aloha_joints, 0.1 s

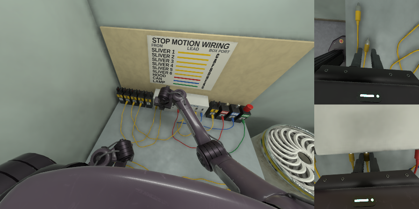R joints 35 -7 -30 66 -51 -80 84, 574 59 67, 27 9 -96, -2 -99 -10, 13. L joints -40 19 -10 138 -37 -101 144, 217 214 44, 1 25 -97, 100 -4 0, 22. Torso joints 825. Base. Head 10 52. Camera 130 15 679, 60 11 -79, 17 -98 0
[-0.706, 0.335, -0.171, 2.406, -0.641, -1.757, 2.511, 0.20, 0.613, -0.130, -0.518, 1.148, -0.888, -1.392, 1.465, 0.12, 0.825, 0.000, 0.000, 0.000, 0.175, 0.906]

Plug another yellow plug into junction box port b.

[-0.705, 0.334, -0.171, 2.405, -0.641, -1.758, 2.510, 0.20, 0.609, -0.137, -0.509, 1.147, -0.896, -1.403, 1.466, 0.24, 0.825, 0.000, 0.000, 0.000, 0.175, 0.906]
